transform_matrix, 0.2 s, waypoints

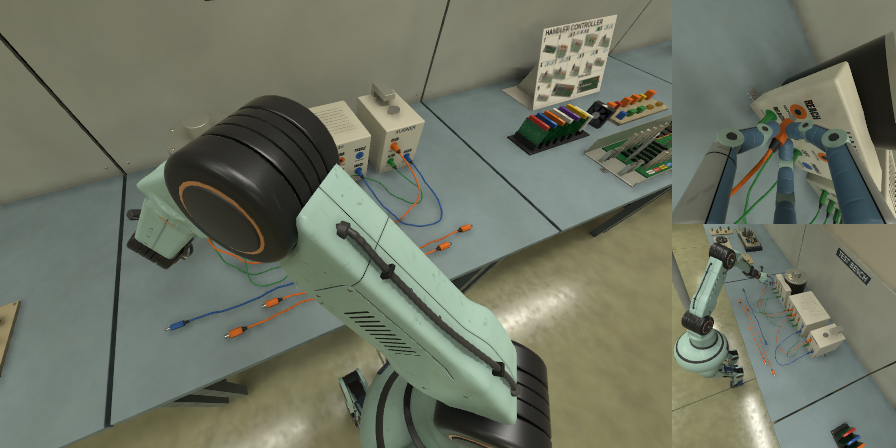R 564 372 125, 78 0 -63, 31 -87 39, 12, tips 0 -14 147, 9 6 145, -13 10 148. Base. Head -22 55. Camera 39 183 670, 53 -21 -82, -38 -93 0
matrix: 0.544 0.309 0.780 0.564 0.499 -0.866 -0.005 0.372 0.674 0.392 -0.626 0.125; gripper: 0.012; thumb: 0.000 -0.014 0.147; index: 0.009 0.006 0.145; middle: -0.013 0.010 0.148
base: 0.000 0.000 0.000
head: -0.385 0.961

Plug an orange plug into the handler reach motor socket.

matrix: 0.559 0.288 0.777 0.568 0.484 -0.875 -0.024 0.373 0.673 0.389 -0.629 0.126; gripper: 0.001; thumb: 0.000 -0.009 0.145; index: 0.009 0.005 0.144; middle: -0.007 0.003 0.144
